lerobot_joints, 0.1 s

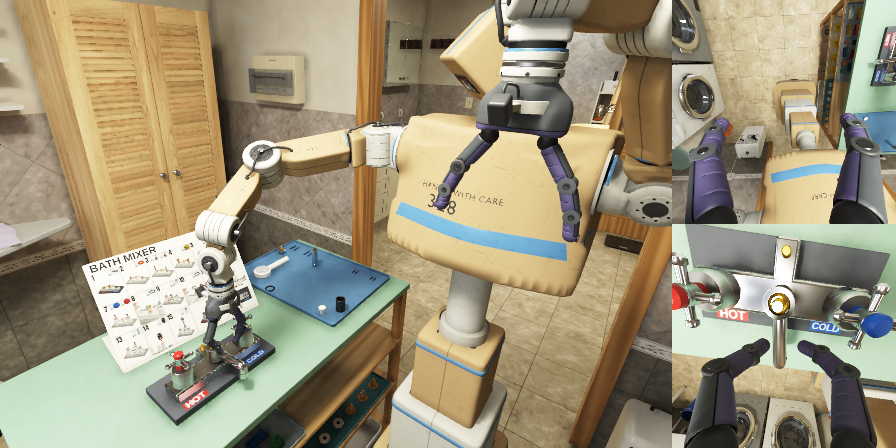R joints 84 44 -118 67 -55 9 -68, 437 -426 119, 4 4 -100, -100 -9 -4, 32, tips 0 -25 146, 0 24 147. L joints 157 -11 -146 67 -60 85 -115, 387 120 595, 1 0 -100, 0 -100 0, 126, tips 0 75 146, 0 -74 147. Torso joints 669. Base. Camera 832 220 759, -72 -57 -40, -62 78 1
{"right_j1.pos": 84.0, "right_j2.pos": 43.6, "right_j3.pos": -118.2, "right_j4.pos": 66.6, "right_j5.pos": -55.2, "right_j6.pos": 8.9, "right_j7.pos": -68.3, "right_grip.pos": 25, "right_thumb_x.pos": 0.0, "right_thumb_y.pos": -24.7, "right_thumb_z.pos": 146.0, "right_index_x.pos": 0.0, "right_index_y.pos": 23.7, "right_index_z.pos": 146.5, "left_j1.pos": 157.4, "left_j2.pos": -11.0, "left_j3.pos": -145.5, "left_j4.pos": 67.0, "left_j5.pos": -60.2, "left_j6.pos": 84.7, "left_j7.pos": -114.5, "left_grip.pos": 100, "left_thumb_x.pos": 0.0, "left_thumb_y.pos": 74.5, "left_thumb_z.pos": 146.0, "left_index_x.pos": 0.0, "left_index_y.pos": -74.1, "left_index_z.pos": 146.5, "t1.pos": 669.5, "forward.pos": 0.0, "left.pos": 0.0, "turn_left.pos": 0.0}

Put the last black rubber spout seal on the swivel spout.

{"right_j1.pos": 89.3, "right_j2.pos": 53.1, "right_j3.pos": -117.1, "right_j4.pos": 80.4, "right_j5.pos": -59.4, "right_j6.pos": 4.3, "right_j7.pos": -58.6, "right_grip.pos": 24, "right_thumb_x.pos": 0.0, "right_thumb_y.pos": -23.7, "right_thumb_z.pos": 146.0, "right_index_x.pos": 0.0, "right_index_y.pos": 22.7, "right_index_z.pos": 146.5, "left_j1.pos": 157.1, "left_j2.pos": -10.3, "left_j3.pos": -144.2, "left_j4.pos": 67.9, "left_j5.pos": -61.1, "left_j6.pos": 83.2, "left_j7.pos": -114.3, "left_grip.pos": 100, "left_thumb_x.pos": 0.0, "left_thumb_y.pos": 74.5, "left_thumb_z.pos": 146.0, "left_index_x.pos": 0.0, "left_index_y.pos": -74.1, "left_index_z.pos": 146.5, "t1.pos": 673.5, "forward.pos": 0.2, "left.pos": 0.0, "turn_left.pos": 0.0}
